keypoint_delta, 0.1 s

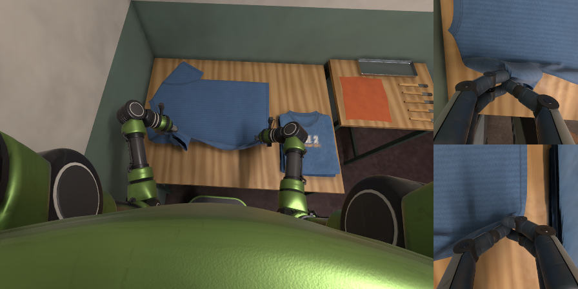R 231 904 366, 2 96 30, 100 -1 -2, 0, tips 0 -2 140, 12 2 143, -12 6 144. L -218 811 366, 1 98 17, 100 0 -6, 0, tips 0 3 141, 12 -4 144, -12 -4 144. Base. Camera 987, 0 94 35, 100 0 0

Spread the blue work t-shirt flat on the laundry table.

R501496513500501497500501496t500514492i500489494m500486494 L501490523500498504500498504t500485491i500513493m500514493 B500500500
